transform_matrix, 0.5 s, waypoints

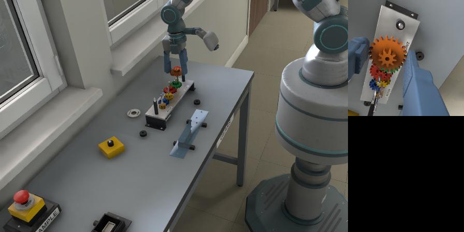R 511 219 129, -9 -4 -100, -93 -36 10, 57. Base. Camera -342 1108 858, 57 -55 -61, -73 -68 -8
matrix: 0.362 -0.928 -0.090 0.511 -0.932 -0.360 -0.038 0.219 0.003 0.098 -0.995 0.129; gripper: 0.057
base: 0.000 0.000 0.000

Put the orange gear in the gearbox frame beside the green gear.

matrix: 0.362 -0.928 -0.090 0.511 -0.932 -0.360 -0.038 0.219 0.003 0.098 -0.995 0.116; gripper: 0.051
